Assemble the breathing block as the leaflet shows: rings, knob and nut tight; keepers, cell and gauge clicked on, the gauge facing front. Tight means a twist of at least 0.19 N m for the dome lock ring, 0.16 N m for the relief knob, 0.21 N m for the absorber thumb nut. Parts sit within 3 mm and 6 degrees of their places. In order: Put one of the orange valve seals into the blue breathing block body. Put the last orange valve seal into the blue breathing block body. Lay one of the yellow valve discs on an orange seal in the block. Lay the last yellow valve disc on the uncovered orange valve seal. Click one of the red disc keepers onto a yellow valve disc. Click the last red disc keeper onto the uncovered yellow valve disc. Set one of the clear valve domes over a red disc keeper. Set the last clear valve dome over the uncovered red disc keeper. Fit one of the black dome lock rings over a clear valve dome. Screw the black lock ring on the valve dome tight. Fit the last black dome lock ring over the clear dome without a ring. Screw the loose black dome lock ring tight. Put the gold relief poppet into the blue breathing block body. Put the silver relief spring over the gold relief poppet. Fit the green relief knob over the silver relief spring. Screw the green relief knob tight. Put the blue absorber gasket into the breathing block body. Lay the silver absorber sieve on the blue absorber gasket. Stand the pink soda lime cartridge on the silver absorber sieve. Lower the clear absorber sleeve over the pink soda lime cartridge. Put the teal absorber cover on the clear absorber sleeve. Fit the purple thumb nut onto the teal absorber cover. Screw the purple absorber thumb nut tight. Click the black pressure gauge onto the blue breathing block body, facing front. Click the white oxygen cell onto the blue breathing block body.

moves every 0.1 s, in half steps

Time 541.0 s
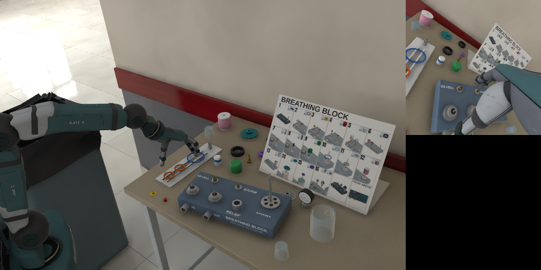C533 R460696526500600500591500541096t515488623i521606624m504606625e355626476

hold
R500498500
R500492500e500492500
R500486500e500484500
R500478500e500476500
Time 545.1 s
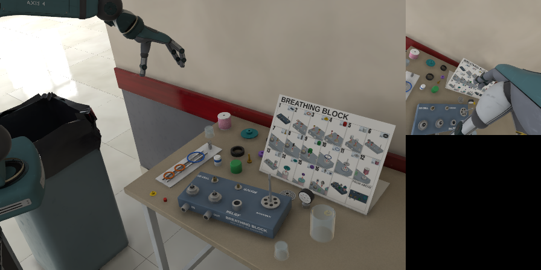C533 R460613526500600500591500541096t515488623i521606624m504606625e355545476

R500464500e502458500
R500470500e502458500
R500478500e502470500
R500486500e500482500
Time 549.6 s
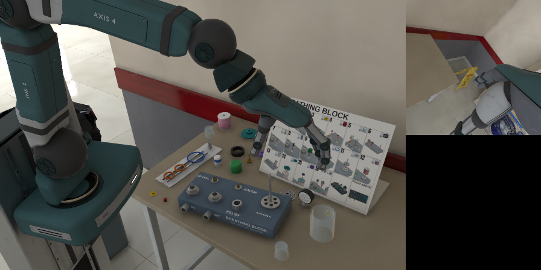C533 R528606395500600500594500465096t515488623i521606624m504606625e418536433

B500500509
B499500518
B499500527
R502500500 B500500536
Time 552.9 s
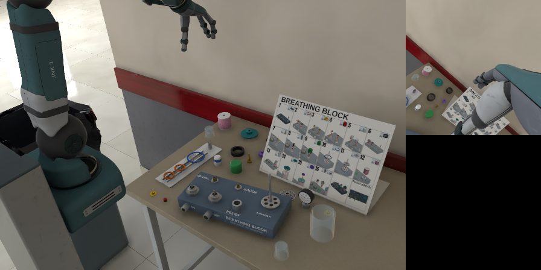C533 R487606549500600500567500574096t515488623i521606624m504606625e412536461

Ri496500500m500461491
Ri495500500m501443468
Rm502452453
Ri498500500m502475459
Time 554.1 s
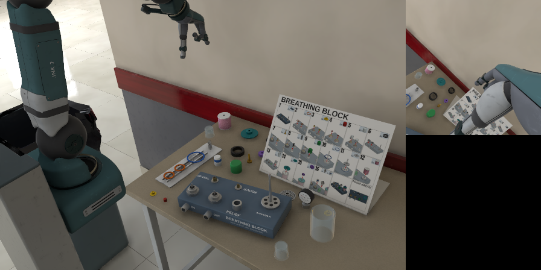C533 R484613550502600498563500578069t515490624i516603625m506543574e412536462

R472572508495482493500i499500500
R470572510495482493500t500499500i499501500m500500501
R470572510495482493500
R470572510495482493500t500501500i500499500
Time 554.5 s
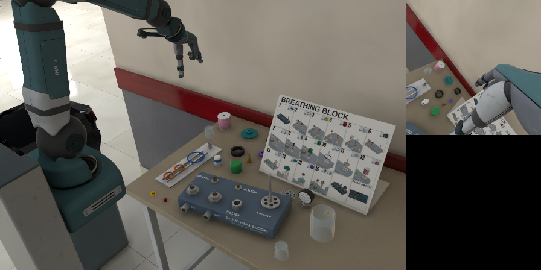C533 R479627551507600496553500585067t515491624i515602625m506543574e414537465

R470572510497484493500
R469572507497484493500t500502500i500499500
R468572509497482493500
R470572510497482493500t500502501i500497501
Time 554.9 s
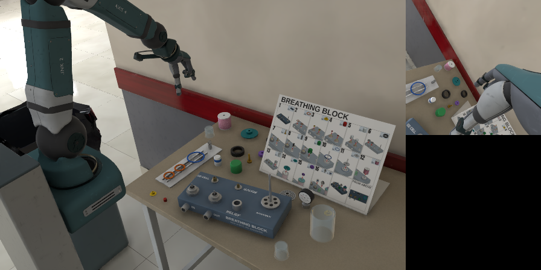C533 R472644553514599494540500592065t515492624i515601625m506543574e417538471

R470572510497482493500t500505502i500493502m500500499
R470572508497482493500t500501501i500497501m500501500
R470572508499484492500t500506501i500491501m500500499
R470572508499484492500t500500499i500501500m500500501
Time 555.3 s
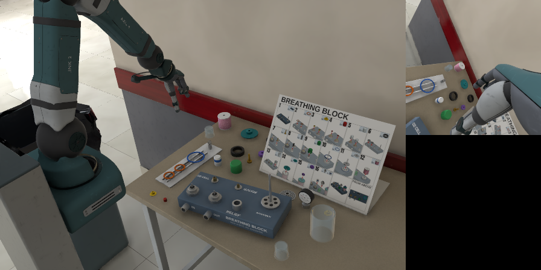C533 R467660554520598494528500596059t515495625i515595626m506544574e421541479

R470572508497482491500t500510502i500491502m500500498
R470572510497482491500t500499499i500503499m500500501
R469574507499484494500i500502499
R469574507499484494500t500502500i500499500m500500499
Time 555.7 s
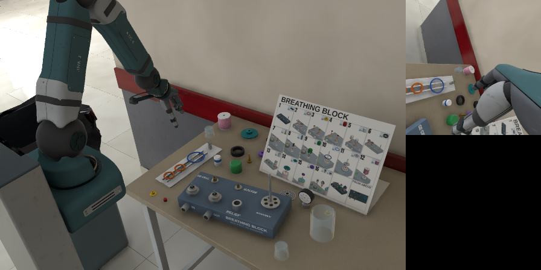C533 R461676556526596495516501599053t515499626i515592627m506544574e425547491

R470572508499484492500t500499499i500506498m500500501
R471568506501484492500t500501499i500506498m500500501
R473560506501486494500t500499499i500508498m500500501
R479548505501488494500i500506498
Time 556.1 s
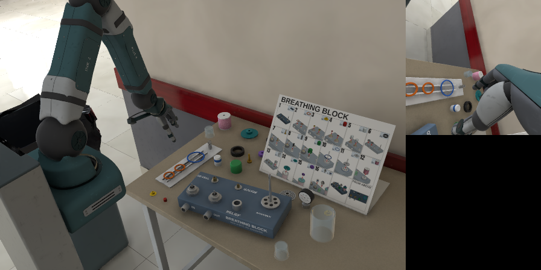C533 R456689557531595498506500600053t515500625i515592627m506544575e428556503

R483536503501492496500i500505498
R490526502500494498500
R494512501t500507501i500501500m500500499
R498502502t500500499i500507498m500500499
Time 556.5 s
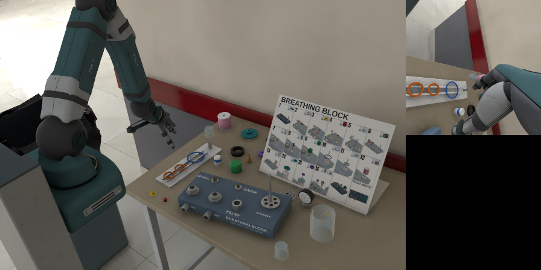C533 R453696557534594500500500600053t515500625i515593627m506544574e429560508

Rt500499500i500504498m500499500
Ri500504498m500500501
Rt500498500
Ri500504498
Ri500504498
Rt500504500i500504499m500500499
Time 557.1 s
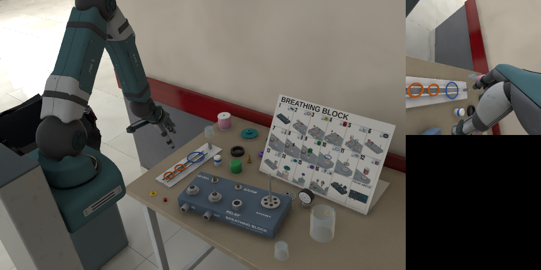C533 R453696558534594500500500600054t515499625i515593627m506544575e429560508

Rt500518501i500490502m500500497
Rt501530499i501476501
Rt500495500i500506498m500500501
R498504500500498500500t500486499m500500502
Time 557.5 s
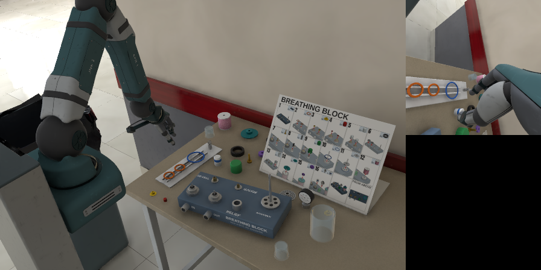C533 R453696558534594500500500600034t515514626i516581629m506544573e429560508

R494512501500496498500t499492500i499509497
R491524503501492496500t500509499i500491497
R487536506499488494500t500500499i500498497
R483544505499486492500t500498500i500506499
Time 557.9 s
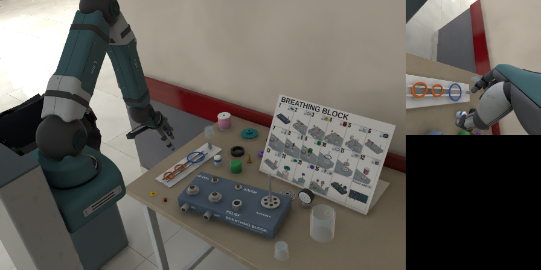C533 R451702559538593502493500600038t515510625i515583625m506544574e430564512

R481548505501486492500t500490500i500510500
R479550505501486492500t500495500i500504500
R481548507501486492500
R481548507501488492500t500500499
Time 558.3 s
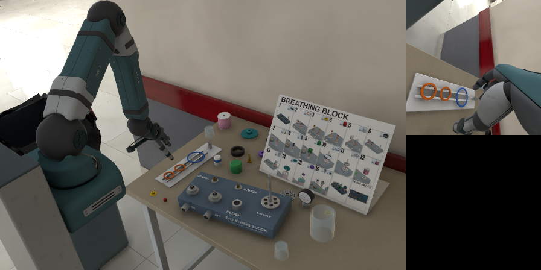C533 R447711560542590506485501599048t515504625i515590626m506544574e430574520

R479548505503488492500t500510500i500491500m500500498
R481546505504486490500t500501500i500498500m500499500
R481548505501488492500t500511500i500488500m500500498
R481548505501488492500t500498500i500502500m500500501
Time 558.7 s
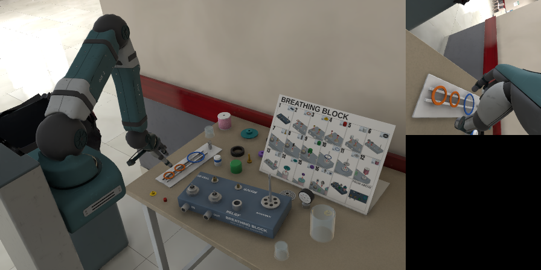C533 R443722561547587512475500597037t515511625i515582626m506543573e429585527

R483548503503490492500
R485550504503492494500t500496500i500504500
R490550502501494496500
R494548501501496496500t500501500i500499500
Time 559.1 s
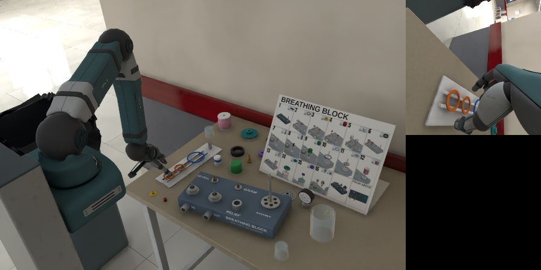C533 R441733562550585516469500595042t515508625i515586626m506544574e429597532

R496542501t500506500i500494500m500500499
R496534501t500501500i500499500m500499500
R498526502500500500500t500499500i500501500m500500501
R500518500m500500501
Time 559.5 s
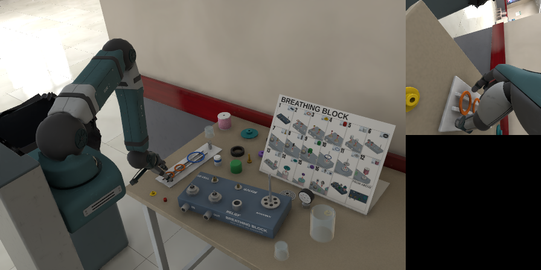C533 R441740562550585517468500595039t515509625i515584626m506543574e429605534

R500508500
hold
hold
R500502502t500502500i500498500
R500506502t500504500i500496500
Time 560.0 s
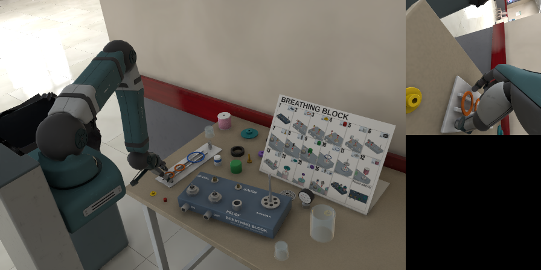C533 R441741562550585517468500595040t515509625i515584626m506543575e429606534

hold
Rt500501500i500499500m500500499
Rt500505499i500495499m500500497
Rt500508499i500492499
Rt500503500i500496500m500500501
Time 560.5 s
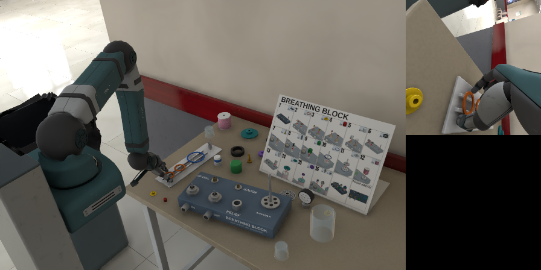C533 R441741562550585517468500595031t515515624i515578625m506543572e429606534

Rt500503500i500495500m500500502
Rt500503500i500496500
Rt500504500
Rt500501500i500499500
Rt500504500i500496500m500500499
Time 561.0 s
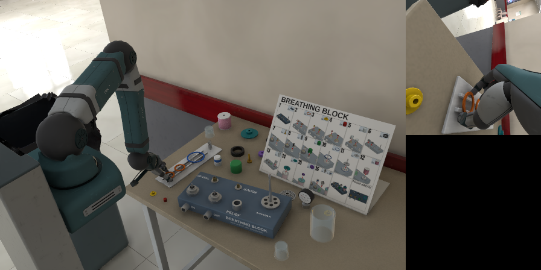C533 R441741562550585517468500595026t515517624i515574625m506543574e429606534

Rt501507499i501493499m500500497
hold
Rt501509499i501491499m500500497
R500498500t500508499m500500497
R500488500m500500497
R500476500m500500497
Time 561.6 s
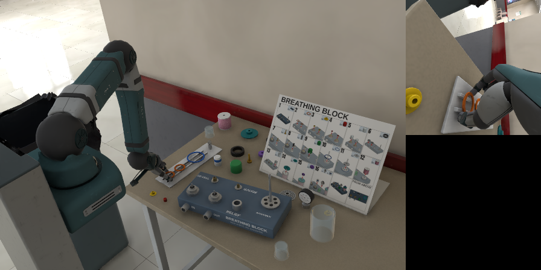C533 R441740562550585517468500595025t515518624i516573626m506543569e429605534

R500460500
R500448498t500506499i500495499m500500497
R501442496t501504499i500497499m500501498
R503442494m500501499
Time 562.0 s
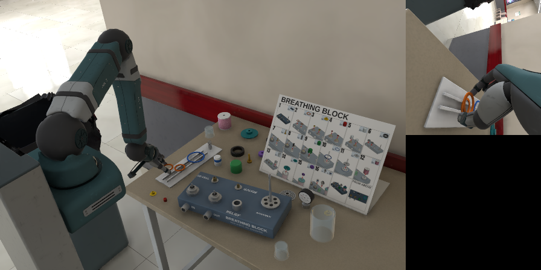C533 R440732562550585517468500595025t515518624i515573626m506544566e428595531

R510446485500504500500m500500501
R516454476500506500500i500495500
R523466467500508500500t500505500
R530476460500510500500t500506500i501493499
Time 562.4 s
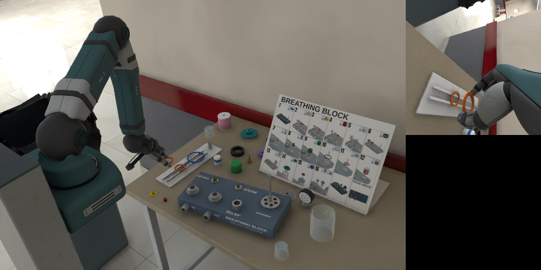C533 R443720557551585515472500596026t516518624i515573626m506544567e430585527

R533486455500512500500t500507500m500501499
R534492451500514500500m500501498
R534492451500514500500
R534492453500514500500t500505499i500496499
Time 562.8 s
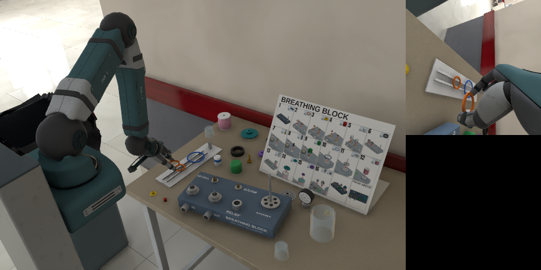C533 R449718549551585511480500598026t515518625i515573625m506545566e436583523

R536494453500514500500t500504499m500499501
R534494451498514500500m500499502
R534494451500514498500i500496500
R534496451500516498500t500505500
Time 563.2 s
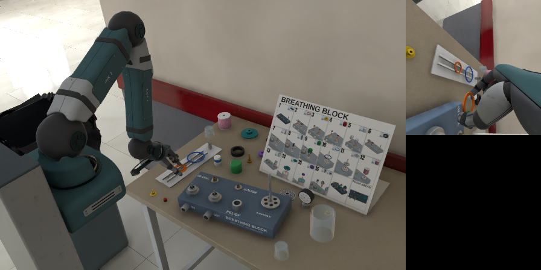C533 R456716539552585505490500600026t515517624i515573625m506544566e443582519

R534498451500516500500t500506499i501495499
R534500451498516500500t500507499i501493499m500500499
R531512454498514500500t500504499i501496499
R526526464500512500500m500500501
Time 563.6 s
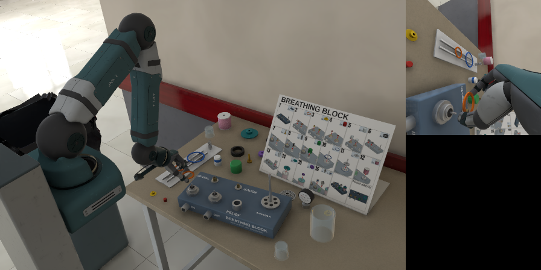C533 R464717527553585498503500600025t515518624i515573625m506544566e451584515

R518534478500508500500t500505500i501495500m500500501
R508538489t500506500
R503532496i500493499m500501499
R500524498i500494499
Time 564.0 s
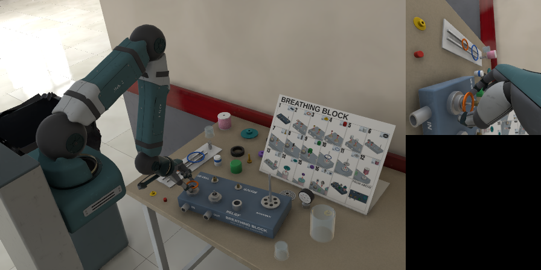C533 R466724524553585496507500600025t515518624i516573626m506544567e455592516

Rt500504499i500496499
R500504500m500500501
Rm500499501
hold
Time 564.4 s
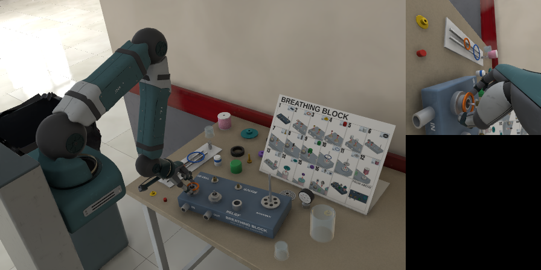C533 R466726524553585496506500600025t515518624i515573625m506544567e456594516

hold
R498500500
R498502500t500506500i500494499
R498504500m500500499
R498504500t501507499i501493499m500501498
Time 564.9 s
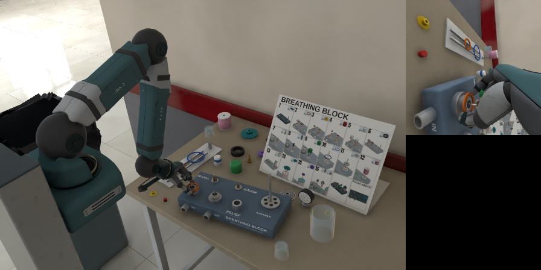C533 R466726524552585496506500600025t515518625i515573625m506544567e455595517

R500506500t500505499i501495499
R500506500t500504499i501496499m500501500
R500506500m500499501
R500506500m500499502
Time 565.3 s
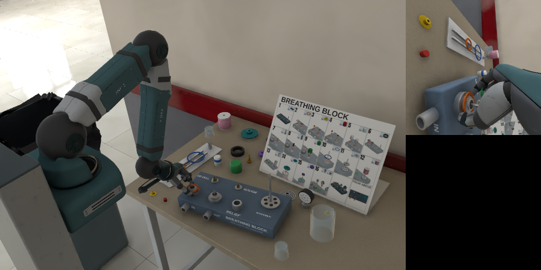C533 R466728524552585496506500600026t515518624i516573625m506544566e456596517

R500506500t500505500
R500506500t500506500i500495500
Rt500507499i500494499m500500499
R500504500t501507499i501493499m500501498
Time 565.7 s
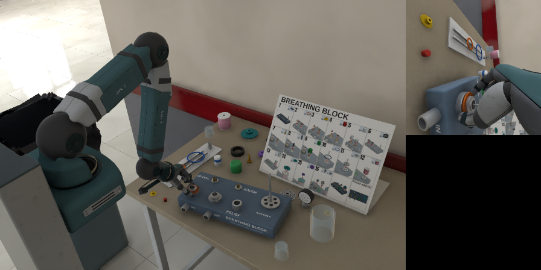C533 R466729524552585496506500600025t515518624i515573625m506544567e456597517

R500502500
Rt500504500i500496500
Rm500500501
Rt501504500
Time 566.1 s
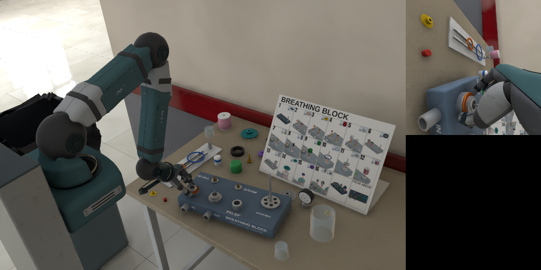C533 R466729524552585496506500600026t515518625i515573626m506545566e456598518

Rt500503499i500497499
Rt500501500i500499500
Rt500499500i501501500m500500499
Rt500497500i501503500
